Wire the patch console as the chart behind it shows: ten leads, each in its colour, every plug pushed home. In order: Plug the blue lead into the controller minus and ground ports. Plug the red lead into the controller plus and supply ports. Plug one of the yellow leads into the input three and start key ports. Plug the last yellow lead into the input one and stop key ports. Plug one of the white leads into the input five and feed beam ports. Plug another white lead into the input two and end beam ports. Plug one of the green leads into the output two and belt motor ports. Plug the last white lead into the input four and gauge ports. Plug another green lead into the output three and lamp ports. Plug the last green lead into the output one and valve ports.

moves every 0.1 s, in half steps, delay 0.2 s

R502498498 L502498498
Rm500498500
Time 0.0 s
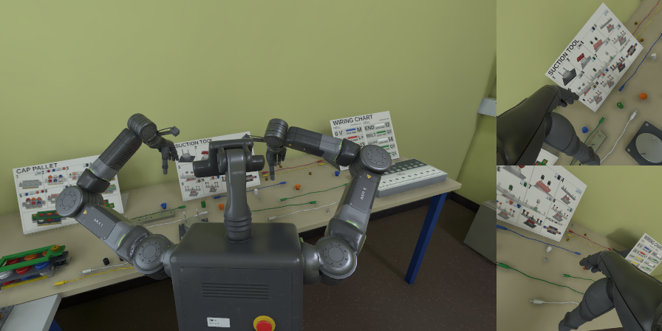C528 R522618465500600500509500600096t515488623i521606624m504606625r487607622l472604602e593592417 L420608470500600500492500400096t515512623i521394624m504394625r487393622l472396602e368605405

Ri498500500m500481499r500489501l500498501
Ri496500500m500456485r500458494l502476507
Ri495500500m502444462r502436467l506446496
Rm502458456r503448447l507438468
Ri498500500m502481468r502475456l504462454
Rr501496479l502488462
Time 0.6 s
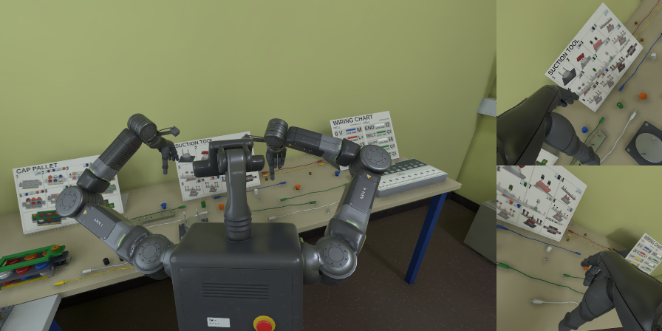C528 R522618465500600500509500600073t515488623i516605624m505548592r489543592l477551598e593592417 L420608471500600500492500400096t515512623i521394624m504394625r487393622l472396602e368605405

Rm500499494l500500484
Rm500500495r500501495l501500495
Rl500500498 Lm500502500
Rr500500498 Li498500500m500519499r500511501l500502501
Rr500500499 Li496500500m500544485r500542494l502524507
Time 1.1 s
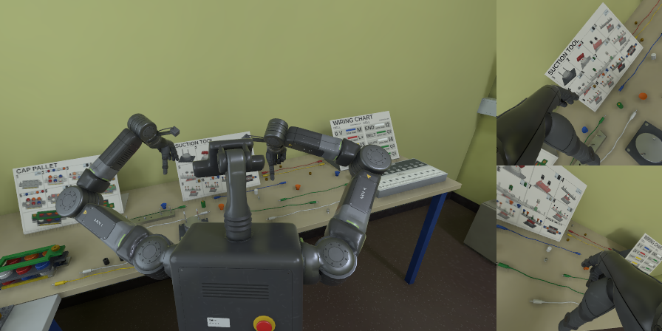C528 R522618465500600500509500600072t515488623i516605624m506543575r490540568l479539561e593592417 L420608471500600500492500400096t515512623i521394624m504394625r487393622l472396602e368605405

Li495500500m502556462r502564467l506554496
Rr500501499 Lm502542456r503552448l507562468
Li498500500m502518468r502523455l504538454
Lm501504486r501503475l502512463
Lm500501494l500499483
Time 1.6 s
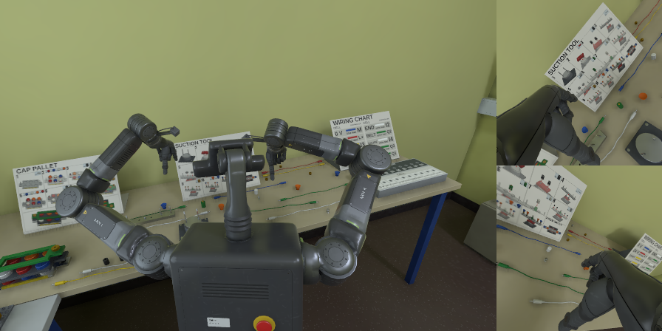C528 R522618465500600500509500600072t515488623i516605624m506543574r490540566l478539560e593592417 L420608471500600500492500400072t515512623i516396624m506455585r490460581l478458587e368605405

Li500501500m500500496r500500496l501500495
R500498496500500506500t500506501i500495501 L518494496500500496500t500494501i500506501m500500497l500500498
R498496494502500512500t500511501i500489501 L542492492500500488500t500489501i500511501
R498496490502500520500t500511501i500489501 L570488488500500480500t500488501i500515498l500500499
R496496488502500526500t500511500i499488496 L590486485498500474500t500489499i499514492
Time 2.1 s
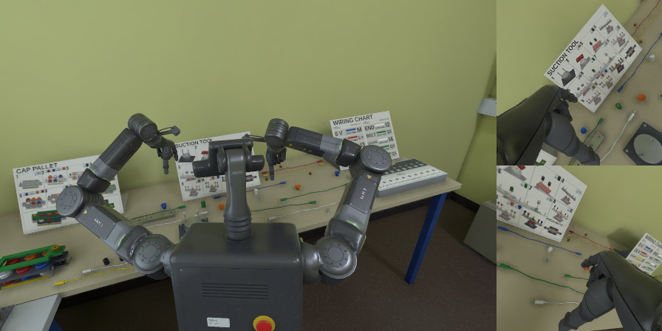C528 R522618465498600500509500600067t515491624i516602625m506543574r490540566l478539560e593592417 L422608470503600500492500400066t515509624i516399625m506456575r490460566l479461560e368605405

R494498488502500530500t500511494i499487487 L600484485498500470500t500489494i500513485
R492498488502500532500t500512487i501486483 L602486485498500470500t500487485i501511485e520486524
R490496488502500532500t500511483i501489487 L602486485498500470500t500489484i501510491
R492496488502500532500t501509487i502490494 L602486485498500470500t501491488i501509497
R492498488502500532500t501511493i500497498 L602486485498500468500t501490494i500503499
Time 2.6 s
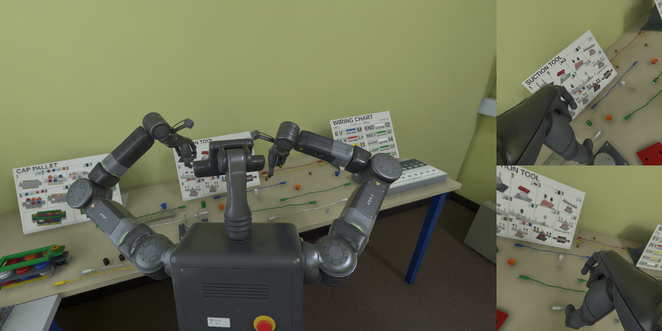C528 R519618462473596502509500600035t516511616i516579611m506543574r490540566l478539560e600598414 L447605467527596498492500400034t516488615i516422609m506456575r490460566l478461560e373602411

R492498488502500530500t500503498i500495500 L602486485498500468500t500497498i500503499
R490498488502500530500t500505499i500498500 L602486483498500468500t500496500
R490498488502500532500t500502500 L602488483498502468500t500498500i500502500e534492532
R492500490502500528500i500499500 L590490485500502472500t501498500i500500501e528490524
R494498490502498522500t500499500i500497499 L574490487500500478500t501497499i501505499m500500498r500500499l501500499e524494522
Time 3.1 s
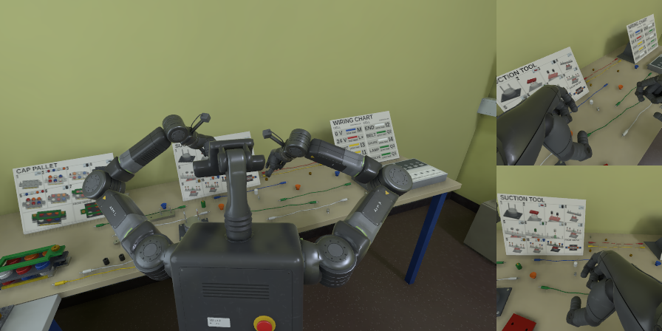C528 R515617460448585505509500600021t516521606i517571608m506543574r490540566l478539560e607606411 L475601463552585495492500400021t516479607i517429607m506456575r490460566l478461560e381600420

R496496492502498514500t500504499i501493498m500500498r500500497l501501498 L548492492500500484500t500499500i500501500m500500499r500500501l501500500
Rt500501500i500498500m501500500r500500499l501500500 L520496496t500497499i501504498m500500499r500500499l500500499
R498498498500500502500i500502501m500500501r500500501 L502496498500500498500t500501500i500498500m500500501r500500501l500500501
R498498498l500500501 Lt500501500
Rr500500501 Li499497501
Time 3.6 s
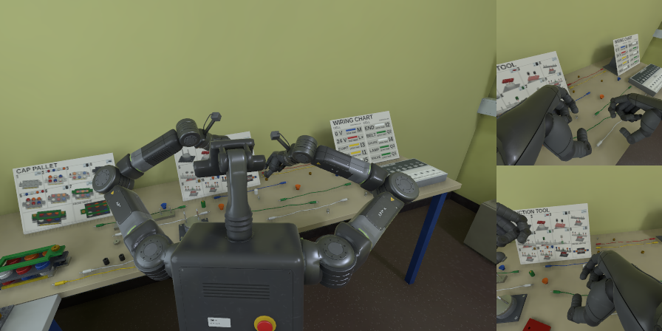C528 R513617459436577505508500600016t516524606i517567607m506543573r490540565l479539559e611612408 L489599461564577494491500400016t517475606i517432607m506456573r490460565l479461559e386599425

hold
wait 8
L500496496
hold
hold
hold
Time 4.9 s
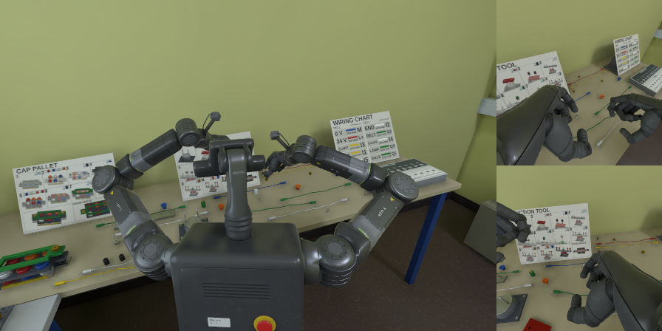C528 R513617459436577505508500600018t516523606i517570608m506543574r490540566l479539560e611612408 L488599461564577494491500400019t517477606i517429607m506456574r490460566l479461560e386599425

B501497502
B502489507
R502498498 B505479513
B508468520
B510459526
B512450532
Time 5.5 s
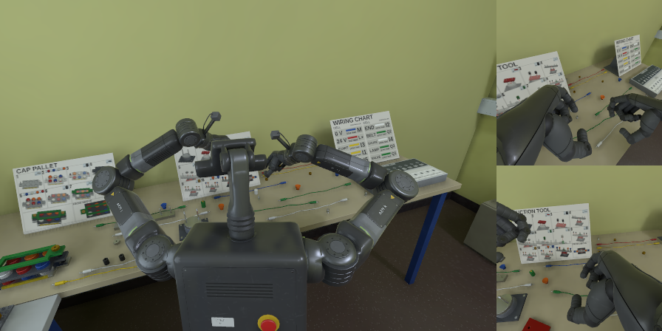C528 R514617459436577504506500600018t516523606i517570608m506543574r490540566l479539560e614612411 L489599461564576496493500400019t517477606i517429607m506456574r490460566l479461560e389599423

B514444536
B516438539
B517435541
B518433542
B518434542
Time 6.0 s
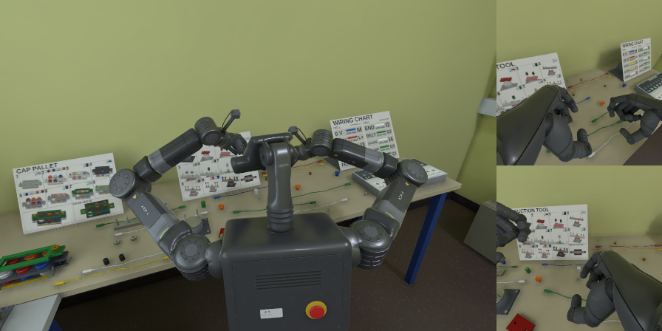C528 R528617466436577496494500600018t516523606i517570608m506543574r490540566l479539560e632612430 L503599465564577503505500400019t517477606i517429607m506456574r490460566l479461560e407599416

B517436541
B515440538
B514445535
R498496496 B512454530
B509462524
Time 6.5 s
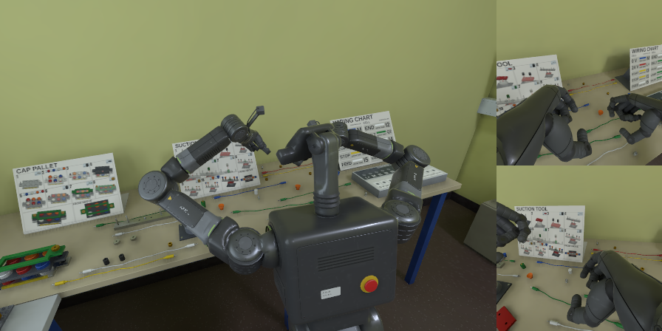C528 R544617478437577487479500598018t516523606i517570608m506543574r490540566l479539560e652612457 L520599473563577513520500402019t517477606i517429607m506456574r490460566l479461560e432599409

B507471518
B504482511
hold
hold
hold
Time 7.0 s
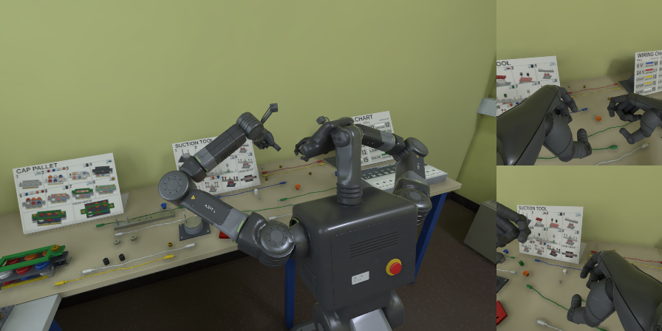C528 R552617486438576481471500596018t516523606i517570608m506543574r490540566l479539560e661611474 L528599479561577518528500404019t517477606i517429607m506456574r490460566l479461560e445599407

hold
hold
hold
hold
hold
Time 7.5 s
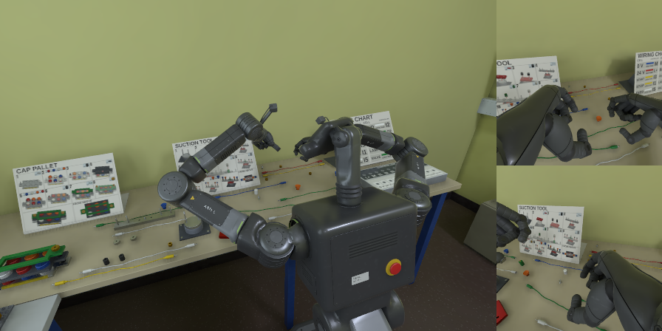C528 R551617485438577482471500596018t516523606i517570608m506543574r490540566l479539560e661612474 L527599478562577518528500404019t517477606i517429607m506456574r490460566l479461560e445599407

R496512516502500492500 L490500490
R494530540506500482500 L480504482
R490548560508500474500 L470506476
R488556570510500470500 L464508472
R489560576512500466500 L462510468
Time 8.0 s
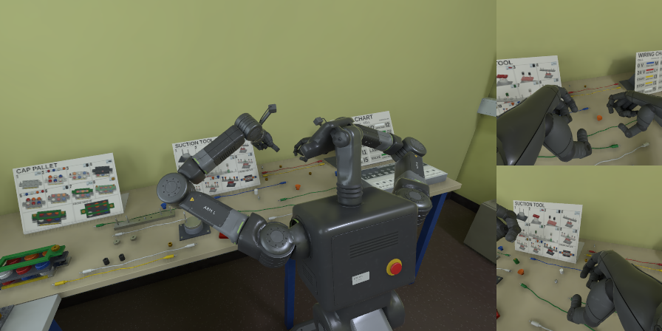C528 R551620490443580483471500596018t516523606i517570608m506543574r490540566l479539560e659612475 L526600477562577518528500404019t517477606i517429607m506456574r490460566l479461560e444600405

R489562578512500466500 L462508466
R489562578512500466500 L464508466
R489562576512502466500 L464508468
R489562576514502466500 L464508470
R489562576514500468500 L464508470
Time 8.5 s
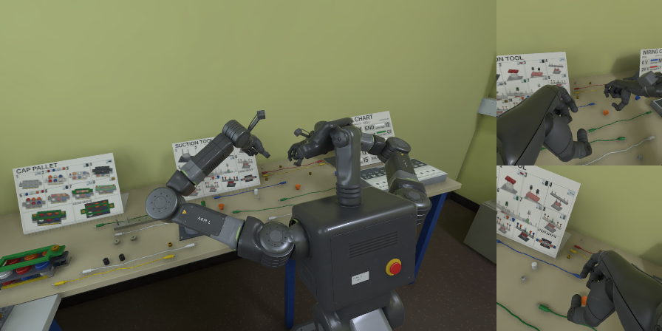C528 R549637510470595490471501596018t516523606i517570608m506543574r490540566l479539560e647613480 L516602469562577518528500404019t517477606i517429607m506456574r490460566l479461560e438605395

R491562574512500472500 L464508468
R492564568510500476500 L464508468
R494562556506500486500 L466508470
R496558546504500494500 L466508470
R498550536 L472506474
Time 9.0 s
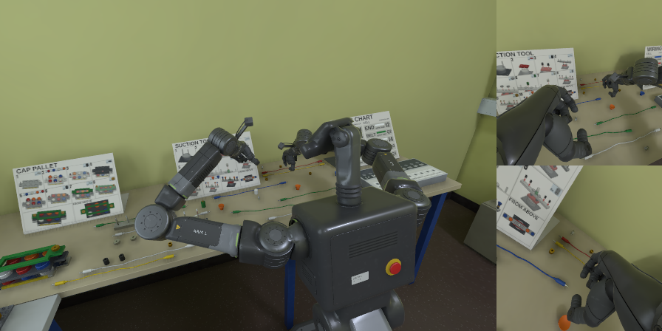C528 R547654530497600499471501596018t516523606i517570608m506543574r490540566l479539560e632615484 L505605462562577518528500404019t517477606i517429607m506456574r490460566l479461560e434611382

R498538524 L480502480
R502522514 L490500488
hold
hold
hold
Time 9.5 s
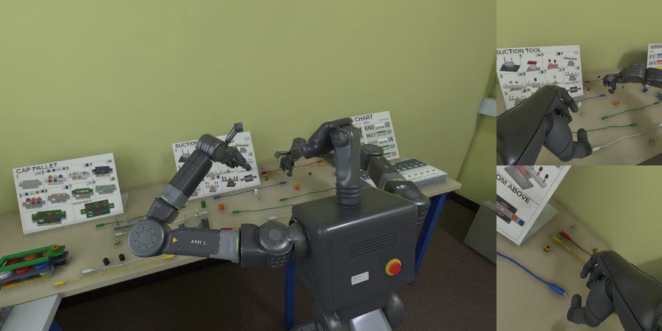C528 R547666539500600500471500596018t516523606i517570608m506543574r490540566l479539560e628621484 L498607456562577518528500404019t517477606i517429607m506456574r490460566l479461560e433615373

hold
hold
hold
R504496498 L504498500
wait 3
R492514494500502500500t501505500i500496500
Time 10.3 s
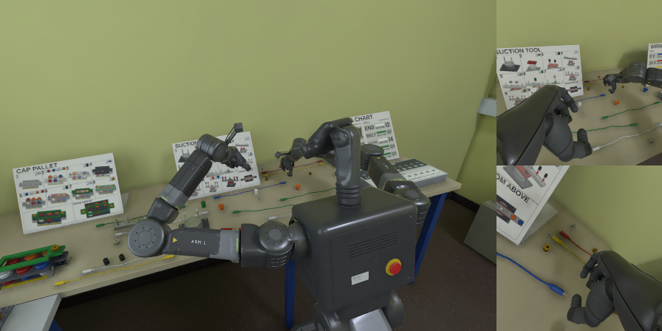C528 R547666539500600500471500596018t516523606i517570608m506543574r490540566l479539560e628621484 L498607456562577518528500404019t517477606i517429607m506456574r490460566l479461560e433615373

R484532488t501506498i501494498m500500499r500500499l500500499
R480546484t501501500i500498500m500501500l500499500
R482546486t500501499i500497499m500500499l501500500
R492540492t501509497i502490496m500500498r500500498l500500498
R500532496t500501501i500499501m500500501r500500501l500501500
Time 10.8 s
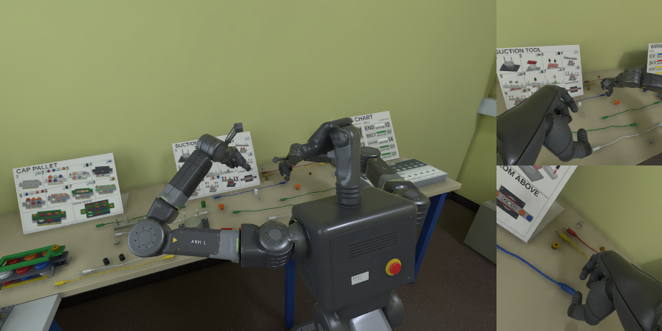C528 R543673537500600500472500596013t517527606i518566607m506544574r490540566l479539559e626623485 L498607456562577518528500404019t517477606i517429607m506456574r490460566l479461560e433615373

R502520498t501505499i501495499m500500499r500500499l500500499 L504496498
R502514498t500496502i499506502m500500502r500500501l500500501
R502506500i499504501
R502506498m500500501r500500501
hold
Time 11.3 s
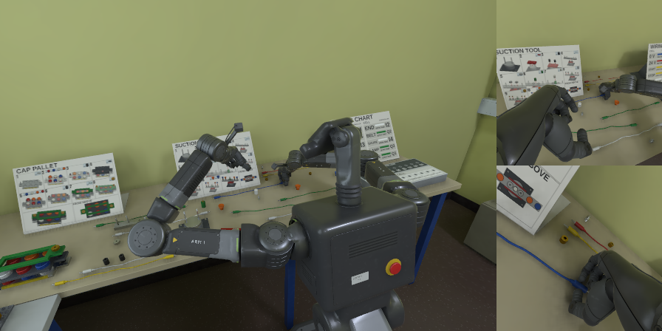C528 R543680536500600500472500596007t518531605i518563607m506543574r490540565l479539559e624627485 L498607456562577518528500404019t517477606i517429607m506456574r490460566l479461560e433615373

hold
hold
R502502500
R502504500
R502504498
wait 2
R502502498t500505500i500496501
R502498498
hold
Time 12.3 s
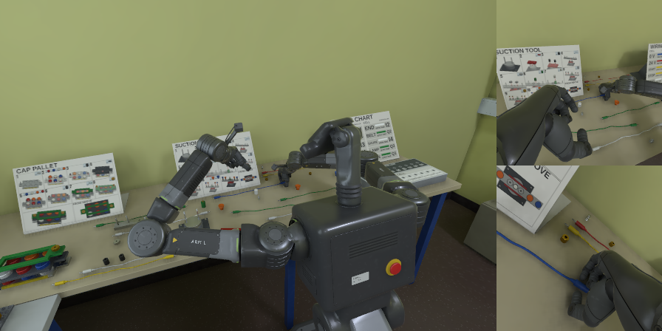C528 R542681536500600500472500596011t518529606i518565607m506543574r490540566l478539559e624628485 L498607456562577518528500404019t517477606i517429607m506456574r490460566l479461560e433615373

Ri501495500
Ri501495500
Rt500501500
Rt500502500i500495500
Rt500499500i499500500
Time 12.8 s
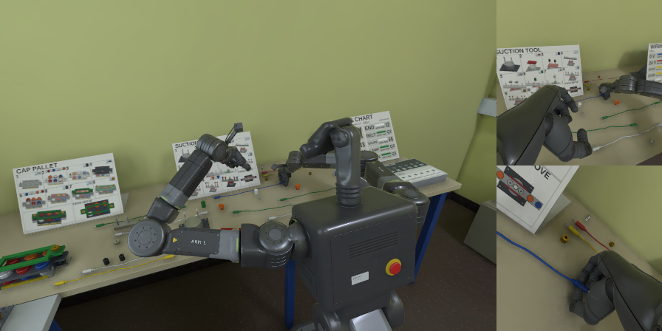C528 R542681536500600500472500596003t518534606i518559608m506543574r490540566l478539559e624628485 L498607456562577518528500404019t517477606i517429607m506456574r490460566l479461560e433615373

Rt500501499i500498499m500500499r500500499
Rt501503498i501497498m500500497r500500497l501500497
hold
Rt501504498i501496498m500500497r500500497
Rt500504499i500496499m500500497r500500497l501501498 L504498500
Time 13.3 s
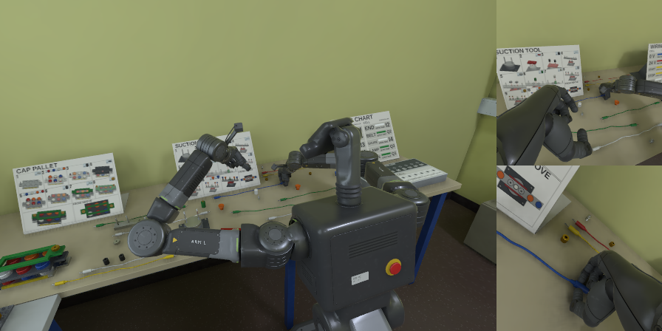C528 R542681536500600500472500596001t518534606i519557607m506543572r490540564l479539558e624628485 L498607456562577518528500404019t517477606i517429607m506456574r490460566l479461560e433615373

R502492498m500500497l501501498 L506502506
R502484498m500500497r500500497l500500498 L510508516e498496510
R502474500t500505498i501496498m500500497r500500497l500500498 L514514526500502500500e502494520
R502466500 L516514532e500496522
R502450500498500504500i501495498m500500497r500501498l500501498 L516518532e502500528
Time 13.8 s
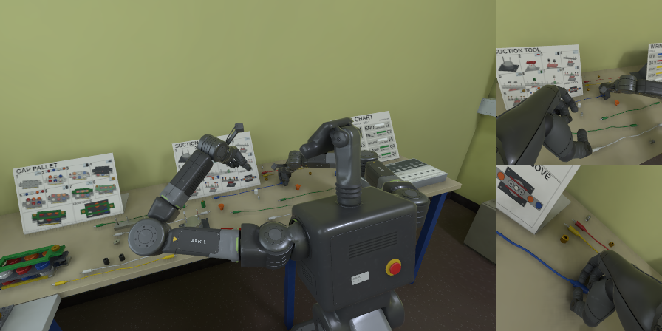C528 R542680536500600500472500596001t518534606i518557608m506543568r490540560l479540554e625627485 L499608459562577518528500404019t517477606i517429607m506456574r490460566l479461560e433614376

R504430500498500508500 L516520532
R506408500496502512500 L516524530
R506392500494502516500m500501498r499501499l500501499 L516526528
R504384500494500516500 L514530524
R504384500494500516500 L512530524
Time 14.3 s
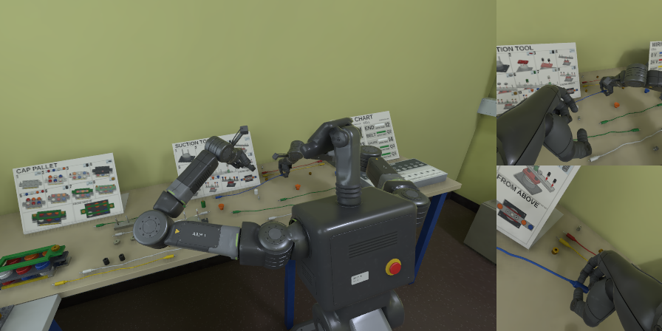C528 R543662536494600498473500596000t517535606i519557608m506543564r491541558l479541552e627619484 L503614467562577517527500404019t517477606i517429607m506456574r490460566l479461560e434614382

R504384500496500516500m500501499r500501499 L512530524
R504386500496500518500 L512532524
R506386500494500518500 L514532522
R506386500494500516500 L514530522
R504386498494500516500 L512530524
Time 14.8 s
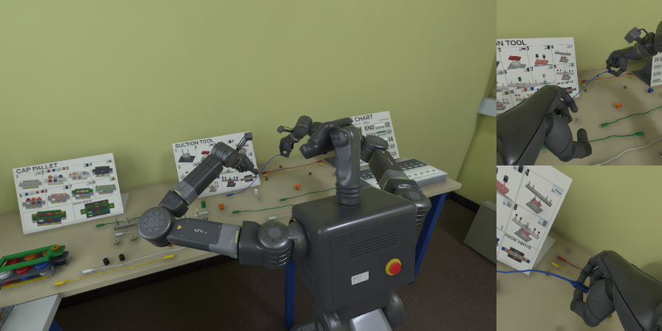C528 R542635537480598494473500596001t517535606i519557608m506545562r490542556l478542551e629610483 L506622473562577517527500404019t517477606i517429607m506456574r490460566l479461560e434616386

R504386496496500518500 L512530524
R508386486496500518500 L512532524
R512390472494500520500 L512532524e506504522
R518400454494500520500 L512530522
R522408440494500520500 L512528522
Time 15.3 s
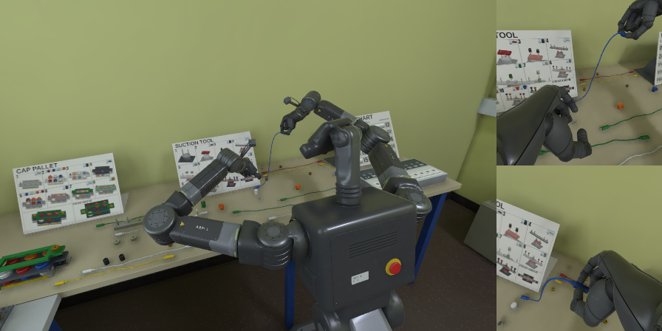C528 R543605536465593490473500596001t517535606i519557608m506545562r490542556l478542551e627599480 L509631480562577517527500404019t517477606i517429607m506456574r490460566l479461560e435619391

R525420424494500520500 L514530524
R527430412494500520500 L512530524
R527440406494500520500 L510526520
R527444408494500518500e548486484 L510520514
R523454418494500516500 L520514512500500502500
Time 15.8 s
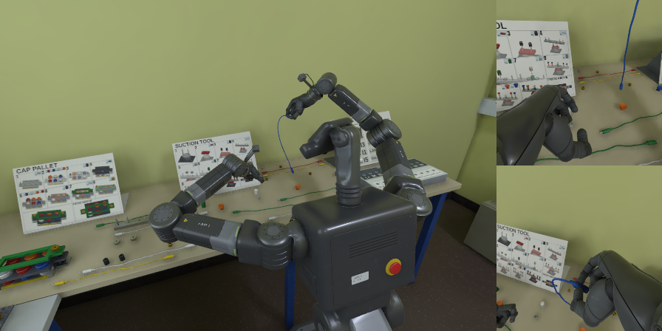C528 R547583519448584486473500596001t517535606i519557608m506545562r490542556l478542551e635592477 L511640487562577517527500404019t517477606i517429607m506456574r490460566l479461560e437621397

R520464436494498512500 L532510510500500504500
R510482466496498506500 L546512514498498506500
R504492488 L556514516498498508500
L560514518498500510500
L558512516498500510500e532490560
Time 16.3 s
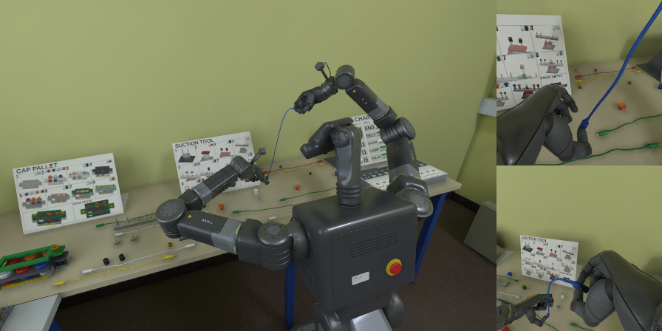C528 R551572500438577483473500596001t517535606i519557608m506545562r490542556l478542551e644590474 L518644490560578517527500404019t517477606i517429607m506456574r490460566l479461560e440623404

L550510514498500508500e528490550
L540508510e524494538
L522504504500500502500
hold
hold
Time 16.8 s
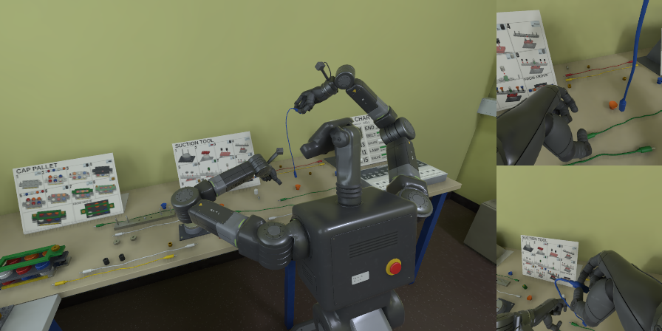C528 R551572500438577482473500596001t517535606i519557608m506545562r490542556l478542551e644590474 L531648494554583515527500404019t517477606i517429607m506456574r490460566l479461560e447621418

hold
hold
R502498498
hold
L498498498
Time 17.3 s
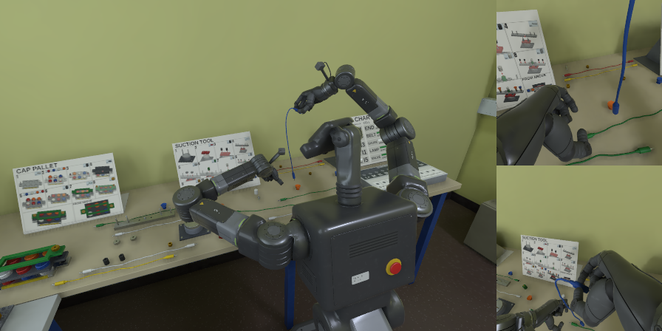C528 R551572500438577482473500596001t517535606i519557608m506545562r490542556l478542551e644590474 L532648495554583515527500404019t517477606i517429607m506456574r490460566l479461560e448621419

hold
hold
hold
hold
hold
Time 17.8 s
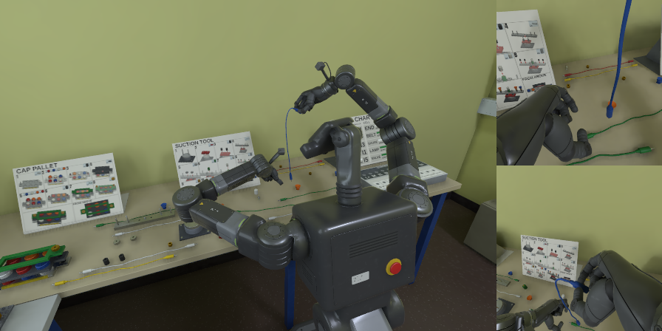C528 R551572500438577482473500596001t517535606i519557608m506545562r490542556l478542551e644590474 L532649495554583515527500404019t517477606i517429607m506456574r490460566l479461560e448621419

hold
hold
hold
hold
hold
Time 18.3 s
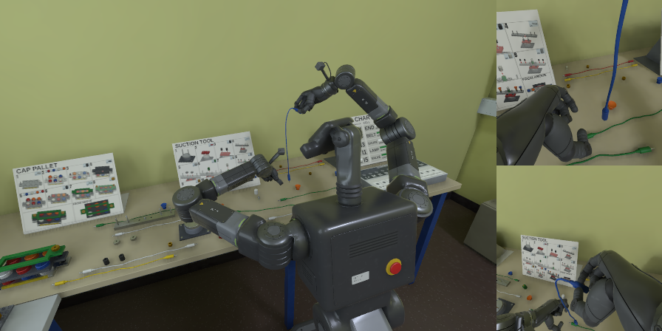C528 R551572500438577482473500596001t517535606i519557608m506545562r490542556l478542551e644590474 L532649495554583515527500404019t517477606i517429607m506456574r490460566l479461560e448621419

hold
hold
hold
hold
hold
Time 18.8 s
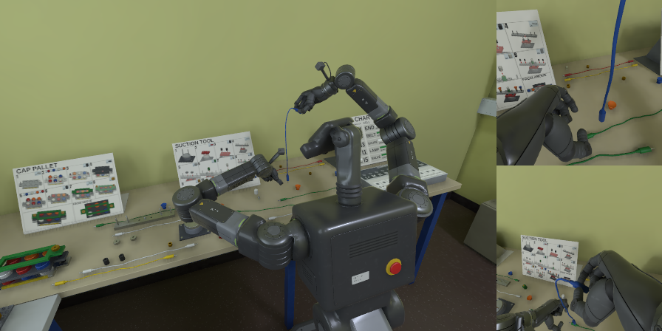C528 R551572500438577482473500596001t517535606i519557608m506545562r490542556l478542551e644590474 L532649495554583515527500404019t517477606i517429607m506456574r490460566l479461560e448621419

hold
hold
hold
hold
hold
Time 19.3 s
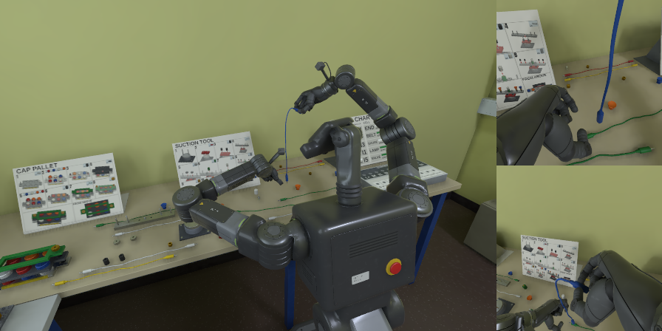C528 R551572500438577482473500596001t517535606i519557608m506545562r490542556l478542551e644590474 L532649495554583515527500404019t517477606i517429607m506456574r490460566l479461560e448621419

hold
hold
Rt502505498r500501499
hold
hold
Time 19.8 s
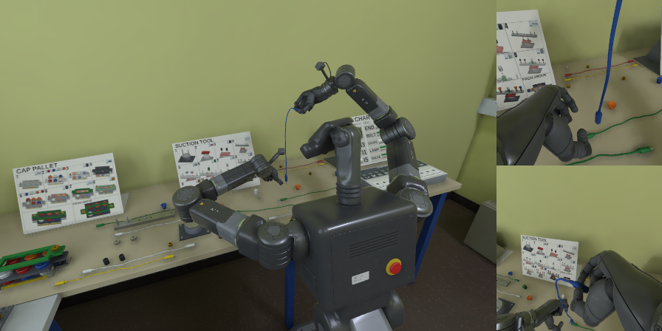C528 R551572500438577482473500596001t517535606i519557608m506545562r490542556l478542551e644590474 L532649495554583515527500404019t517477606i517429607m506456574r490460566l479461560e448621419

hold
hold
hold
hold
hold
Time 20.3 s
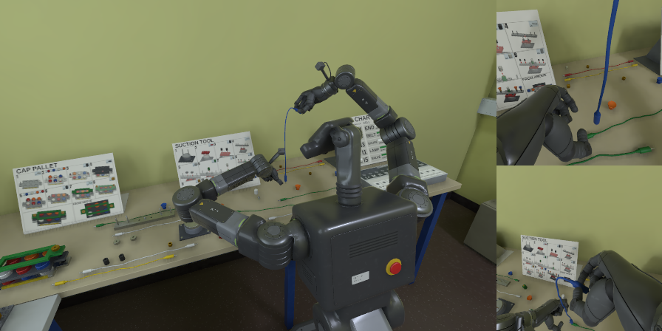C528 R551572500438577482473500596001t518535606i519557608m506545562r490543556l478542551e644590474 L532649495554583515527500404019t517477606i517429607m506456574r490460566l479461560e448621419

hold
hold
hold
hold
hold
hold
